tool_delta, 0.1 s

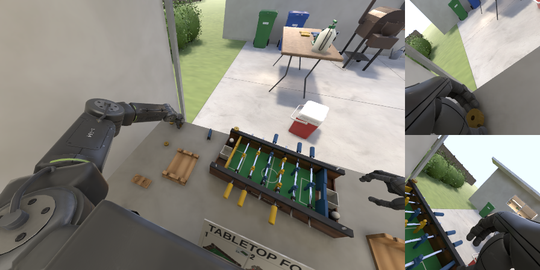R 472 386 138, 1 91 41, 2 -41 91, 38, tips 12 14 105, 20 64 105, 5 65 105, -8 34 56, -18 33 50. L -142 598 612, 0 100 0, -21 0 -98, 28, tips 12 -19 104, 20 -60 105, 5 -60 104, -8 -34 55, -18 -33 50. Base. Camera 610, 0 75 66, 100 0 0

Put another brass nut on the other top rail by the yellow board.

R500500500500500500499t500500500i500500500m500499500r500500499l500500500 L500500500500500500472t504465485i498517495m499516494r500500497l501500498 B500500500
